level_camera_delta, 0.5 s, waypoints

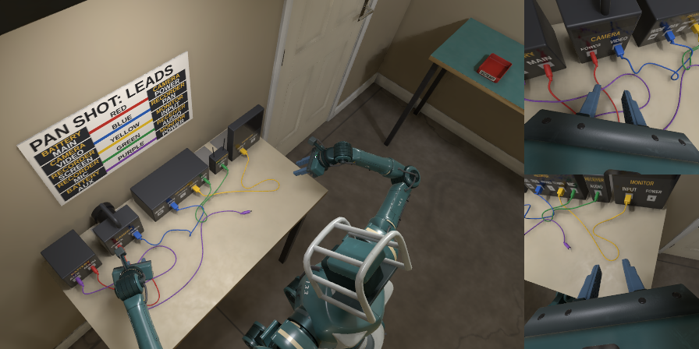R 261 1156 799, -59 79 18, 28 0 96, 38. L -291 1211 418, -16 79 59, 96 0 26, 38. Base. Camera 1316, 9 83 55, 99 -10 0

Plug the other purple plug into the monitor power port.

R500500500 L640506602500570500500
